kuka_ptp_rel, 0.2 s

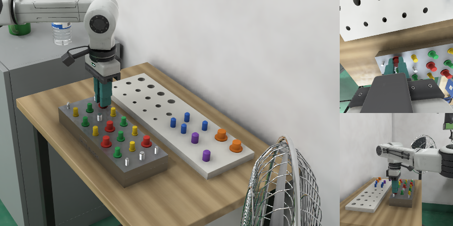R joints -77 78 91 116 -78 -95 -38, 687 120 868, 0 0 -100, 0 -100 0, 15. Torso joints 354. Base. Camera 120 -883 1560, 52 66 -54, 80 -59 5

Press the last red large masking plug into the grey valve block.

PTP_REL {A1 -0.31, A2 -0.04, A3 0.91, A4 0.00, A5 0.42, A6 0.79, A7 0.15}
GRIP(0.0)
SET_torso({t1 1.4})
